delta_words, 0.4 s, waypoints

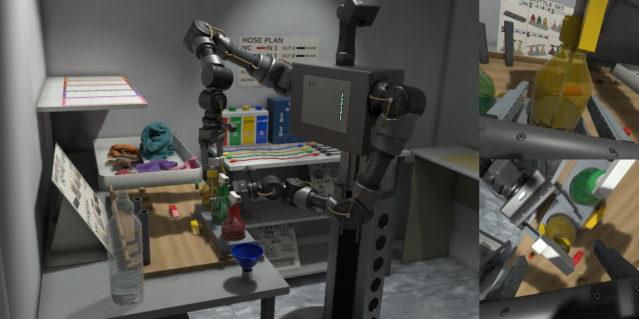R -82 466 1532, 0 100 0, -41 0 -91, 98. L -79 590 1530, -99 14 -7, -7 0 100, 88. Base. Camera 695, 1 29 96, 100 -2 0

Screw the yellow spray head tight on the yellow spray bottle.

R near 1 ccw 29 L left 2 tipaway 0 B500500500
